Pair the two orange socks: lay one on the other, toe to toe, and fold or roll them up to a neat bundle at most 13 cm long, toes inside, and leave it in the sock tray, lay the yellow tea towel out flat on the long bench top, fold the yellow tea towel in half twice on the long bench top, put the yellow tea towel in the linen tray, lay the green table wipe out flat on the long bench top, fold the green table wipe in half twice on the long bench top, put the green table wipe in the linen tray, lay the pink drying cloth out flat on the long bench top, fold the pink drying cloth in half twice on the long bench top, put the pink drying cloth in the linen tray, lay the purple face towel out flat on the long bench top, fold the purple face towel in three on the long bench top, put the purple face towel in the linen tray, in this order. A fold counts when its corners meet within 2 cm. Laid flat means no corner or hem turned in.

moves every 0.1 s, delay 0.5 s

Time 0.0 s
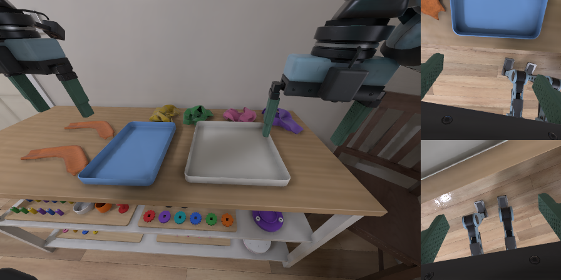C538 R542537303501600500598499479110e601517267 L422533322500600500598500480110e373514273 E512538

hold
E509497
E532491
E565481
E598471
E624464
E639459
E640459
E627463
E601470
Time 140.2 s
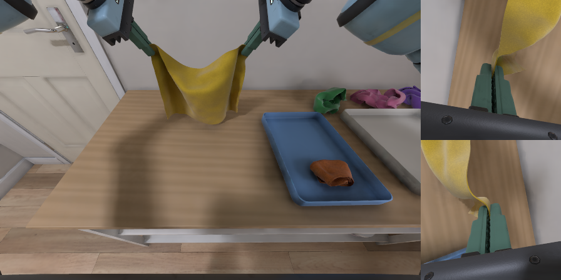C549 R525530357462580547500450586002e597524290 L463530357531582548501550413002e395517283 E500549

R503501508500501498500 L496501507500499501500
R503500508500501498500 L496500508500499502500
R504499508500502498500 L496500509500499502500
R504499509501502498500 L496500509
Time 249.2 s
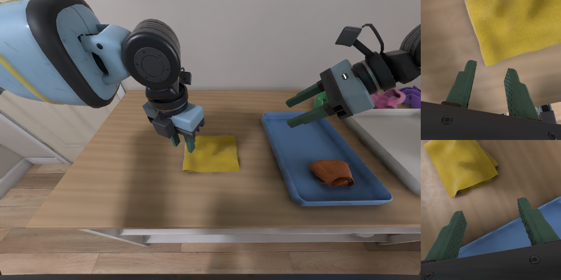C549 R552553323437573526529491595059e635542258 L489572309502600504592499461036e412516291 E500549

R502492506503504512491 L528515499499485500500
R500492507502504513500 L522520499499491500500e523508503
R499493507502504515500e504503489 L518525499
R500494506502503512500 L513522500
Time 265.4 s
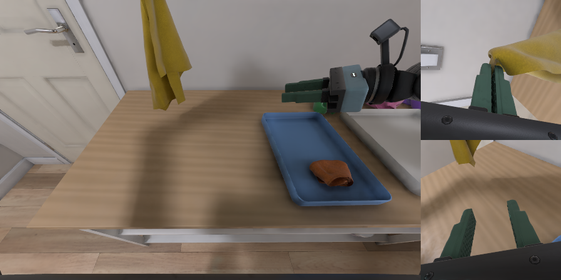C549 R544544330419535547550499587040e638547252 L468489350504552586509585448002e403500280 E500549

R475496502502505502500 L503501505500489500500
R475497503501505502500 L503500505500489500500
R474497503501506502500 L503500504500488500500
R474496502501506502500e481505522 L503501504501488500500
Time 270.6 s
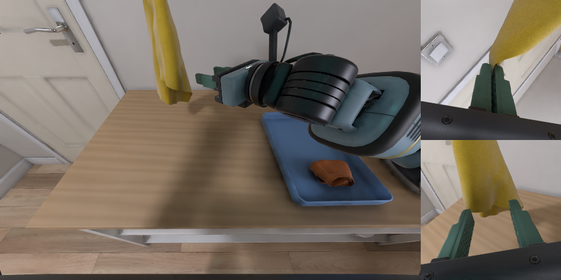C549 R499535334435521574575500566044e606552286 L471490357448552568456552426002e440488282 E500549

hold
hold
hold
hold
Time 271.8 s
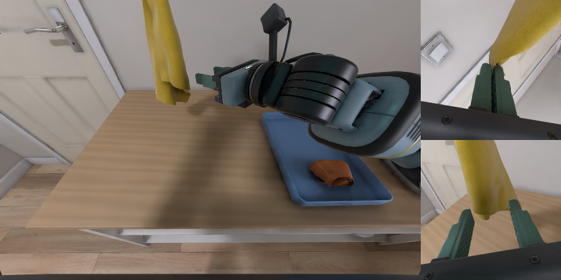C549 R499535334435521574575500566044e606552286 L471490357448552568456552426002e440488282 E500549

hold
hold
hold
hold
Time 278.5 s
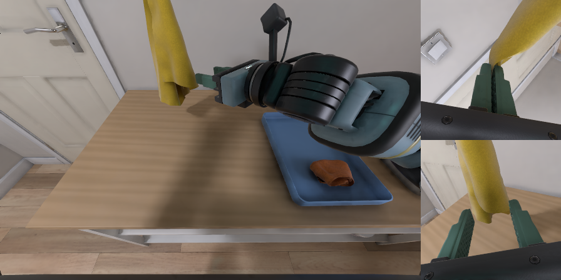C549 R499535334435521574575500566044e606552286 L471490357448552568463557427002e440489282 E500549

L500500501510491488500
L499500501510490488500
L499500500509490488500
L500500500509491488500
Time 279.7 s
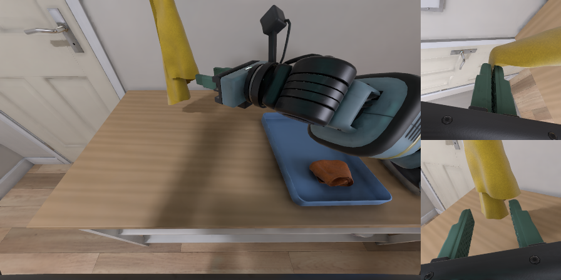C549 R499536334435521574575500566044e606553286 L472490357447552567529585457002e440492284 E500549

L500499500509491488500
L500499500509491488500
L500500500509491488500
L500500500510491488500
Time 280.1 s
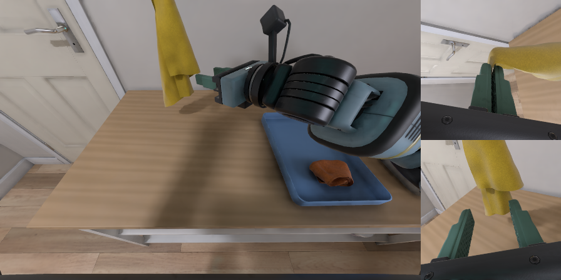C549 R499536334435521574575500566044e606553286 L472490357447552567549583475002e440493285 E500549

L500500500510491488500
L500500500509491489500
L500500500507493491500
L501500501504495494500
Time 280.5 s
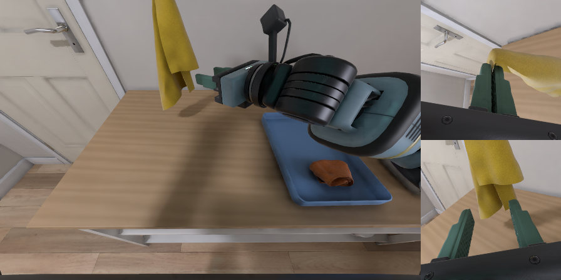C549 R499536334435521574575500566044e606553286 L472490357447553567568573496002e440494285 E500549

L500500501502497497500
hold
hold
hold
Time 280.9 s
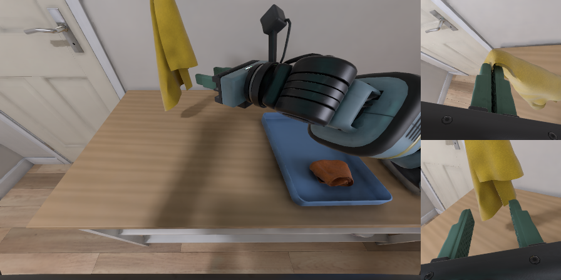C549 R499536334435521574575500566044e606553286 L472490358447552567577562513002e440495286 E500549

hold
hold
hold
hold
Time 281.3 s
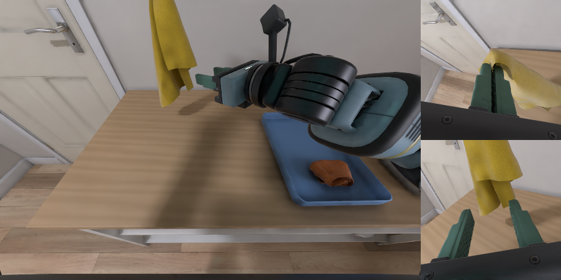C549 R499536334435521574575500566044e606552286 L472490358447553567579558517002e441495286 E500549

hold
hold
hold
hold
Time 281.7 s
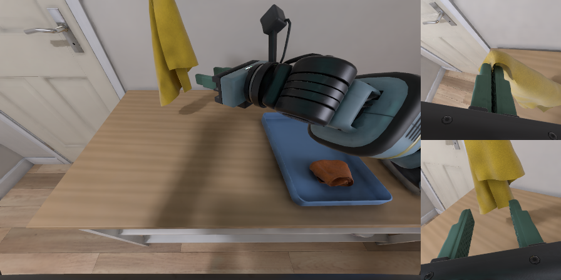C549 R499536334435521574575500566044e606553286 L472490358447552567579559517002e441495286 E500549

hold
hold
hold
hold
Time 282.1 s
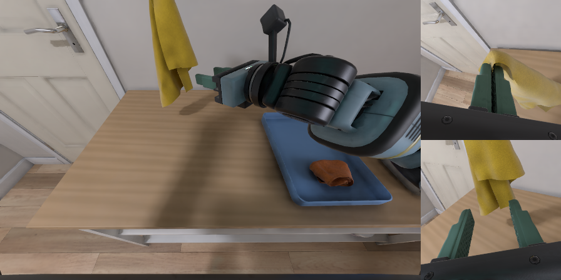C549 R499536334435521574575500566044e606553286 L472490358447552567579559517002e441495286 E500549

hold
hold
hold
hold
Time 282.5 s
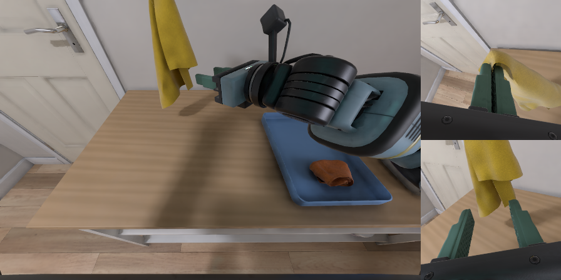C549 R499536334435521574575500566044e606553286 L472490358447552567579559517002e441495286 E500549

hold
hold
hold
hold
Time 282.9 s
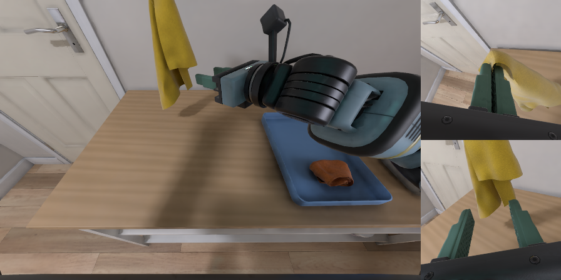C549 R499536334435521574575500566044e606553286 L472490358447552567579559517002e441495286 E500549

hold
hold
hold
hold
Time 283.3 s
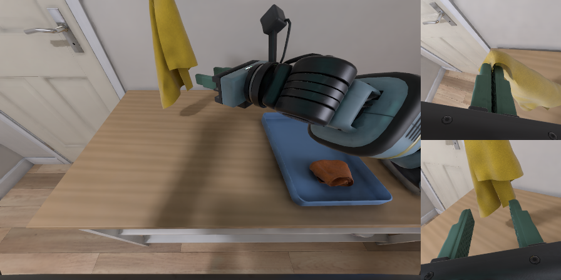C549 R499536334435521574575500566044e606553286 L472490358447552567579559517002e441495286 E500549

hold
L500500499503497497500
L500500499505494495500
L500500499507491493500
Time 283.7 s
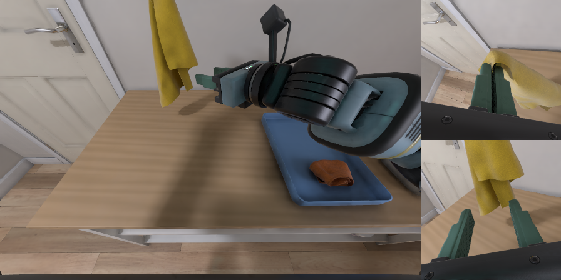C549 R499536334435521574575500566044e606553286 L472490358447552567579559517002e441495286 E500549

L500500499509489491500
L500500499510489490500e504498498
L500500499510489490500
L500499498510488490500e505494496
L500500498509488490500
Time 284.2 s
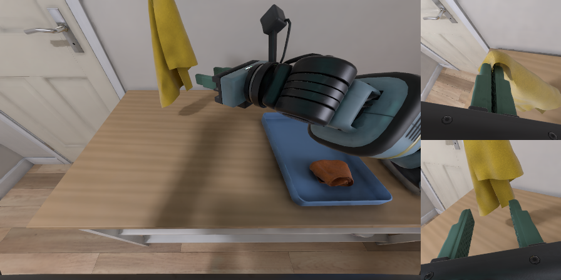C549 R499536334435521574575500566044e606553286 L472490357445552566581552527002e442496287 E500549

L500499498509489490500e505494496
L500500499510489490500
L500499498510488490500e505494496
L500500498509488490500
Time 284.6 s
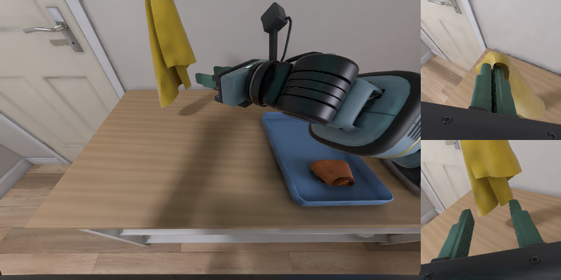C549 R499535334435521574575500566044e606552286 L472490357442551564581534547002e444494285 E500549

R500500500 L500500498509489490500e506495496
L500501499510489490500
L500500498510488490500e507496496
L501500498509489491500
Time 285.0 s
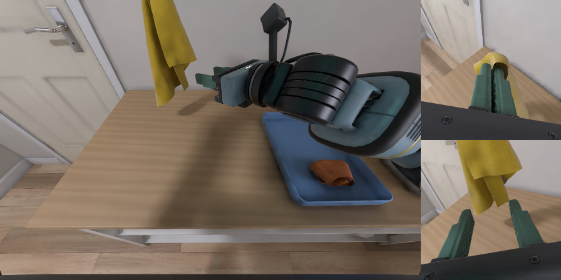C549 R499535334435521574575500566044e606552286 L472490356438551560575514565002e446493284 E500549

L501500499507492493500e506497497
L500500500505494495500
hold
hold
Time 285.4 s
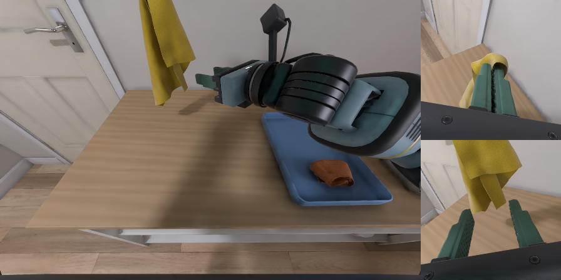C549 R499535334435521574575500566044e606552286 L472490355436552556561491579002e449491283 E500549

hold
hold
hold
hold
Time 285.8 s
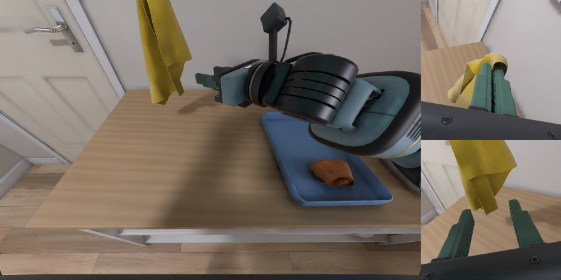C549 R499535334435521574575500566044e606552286 L472489355435553555555483582002e450490282 E500549

hold
hold
hold
hold
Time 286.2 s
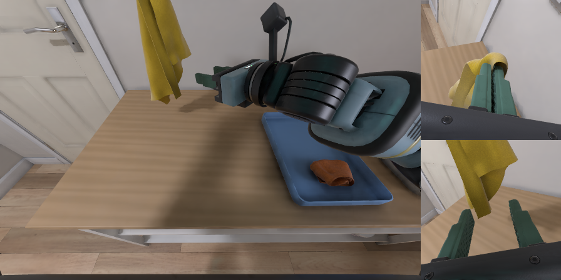C549 R499535334435521574575500566044e606552286 L472489355435552555555483582002e450490282 E500549

hold
hold
hold
hold
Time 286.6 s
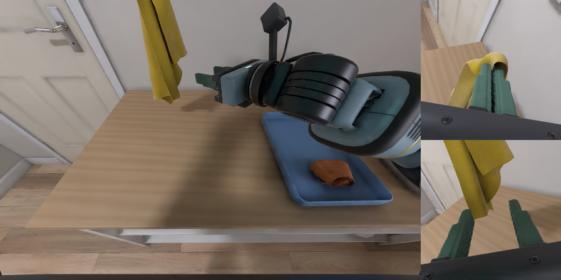C549 R499535334435521574575500566044e606552286 L472489355435552555555483582002e450490282 E500549

hold
hold
hold
hold
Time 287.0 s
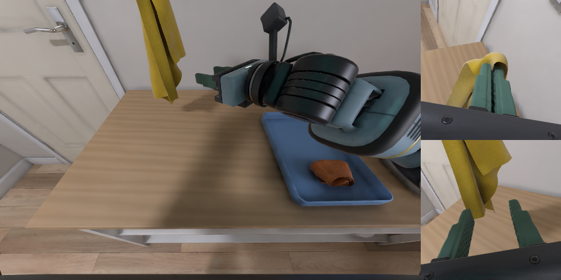C549 R499535334435521574575500566044e606552286 L472489355435552555555483582002e450490282 E500549

hold
hold
hold
hold
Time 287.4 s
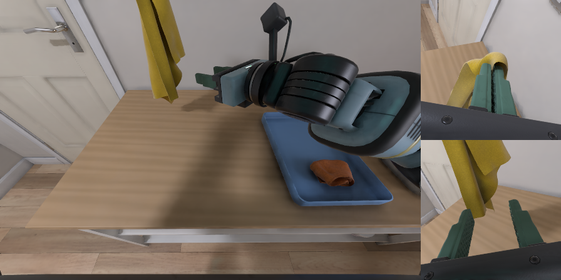C549 R499535334435521574575500566044e606552286 L472489355435552555555483582002e450490282 E500549

hold
hold
hold
hold
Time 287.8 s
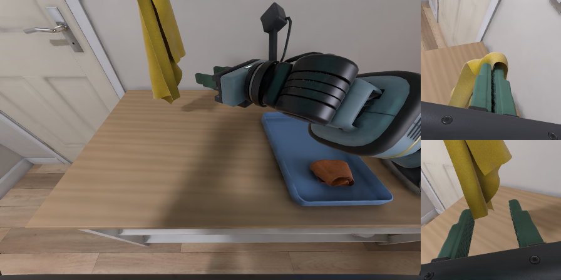C549 R499535334435521574575500566044e606552286 L472489355435552555555483582002e450490282 E500549

hold
hold
hold
hold
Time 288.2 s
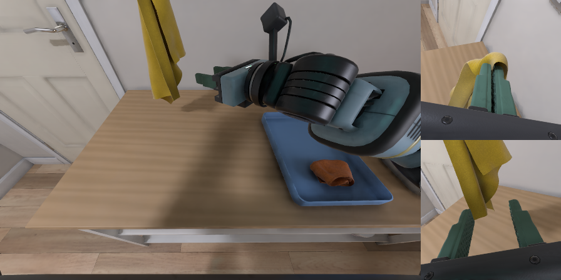C549 R499535334435521574575500566044e606552286 L472489355435552555555483582002e450490282 E500549

hold
hold
hold
hold
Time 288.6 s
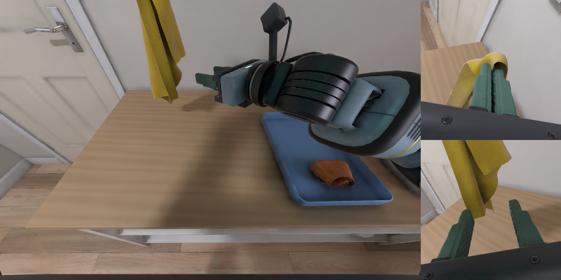C549 R499535334435521574575500566044e606552286 L472489355435552555555483582002e450490282 E500549

R495499502500503500500
R489499503501506500495
R483498506502509501500
R480497508502512501496
R479497509502513501500
R479497511502514501496e459496513
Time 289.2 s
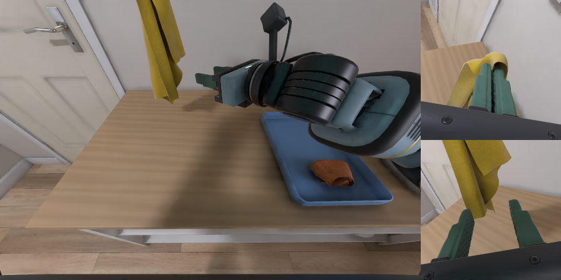C549 R498535334437520575576500565044e604552286 L472489355435552555555483582002e450490282 E500549

R481498513502515501500
R483497515503515501496
R487498516503515502500 L500501500
R490499516502514502500
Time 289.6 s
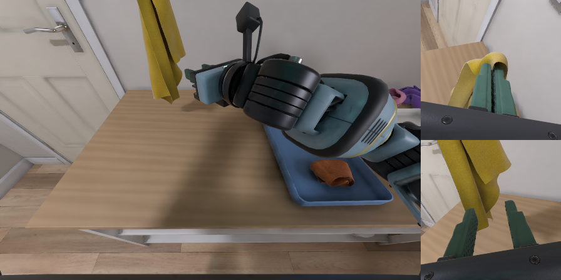C549 R490534337449518584585499552035e590553293 L472489355435553555555483582002e451490282 E500549

R492501518501510501500
R492502521501504500500e487496501
R493503523
R495504522
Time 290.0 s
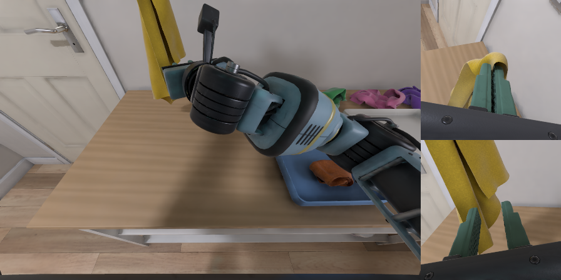C549 R482533345471513595596500529027e573552296 L472490355435552555555483582002e450490282 E500549

R497503517500500500500
R499501511
R500500505
hold
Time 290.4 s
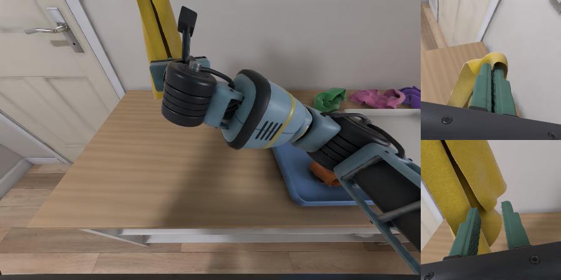C549 R479534353477512597597499523027e565551297 L472490355435552555555483582002e450491282 E500549

hold
hold
hold
hold
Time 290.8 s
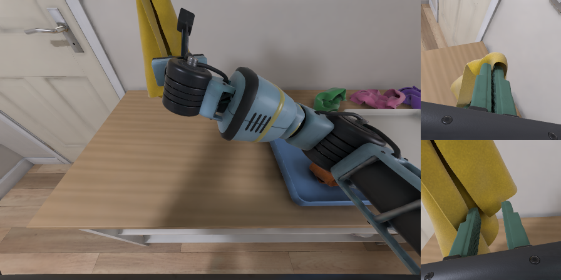C549 R478535358477512597597499523027e564552297 L472490355435552555555483582002e450491282 E500549

hold
hold
hold
hold
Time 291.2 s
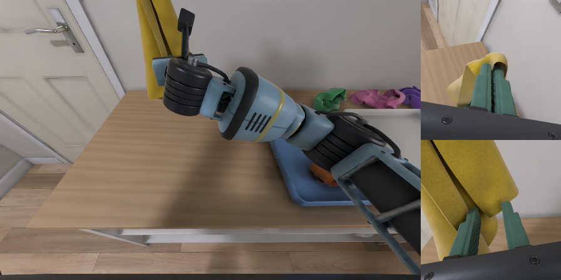C549 R478535358477512597597499523027e564552297 L472490355435552555555483582002e450491282 E500549

hold
hold
hold
hold
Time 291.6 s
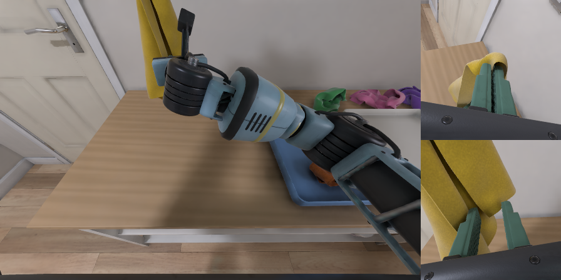C549 R478535358477512597597499523027e564552297 L472490355435552555555483582002e450491282 E500549

hold
hold
hold
hold
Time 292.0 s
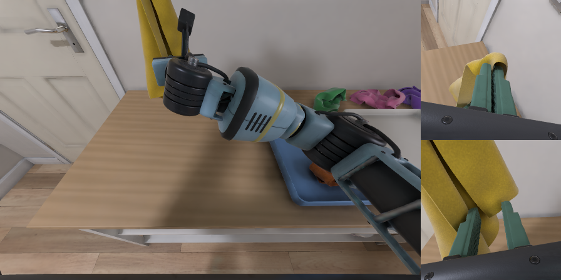C549 R478535358477512597597499523027e564552297 L472490355435552555555483582002e450491282 E500549

hold
hold
hold
hold
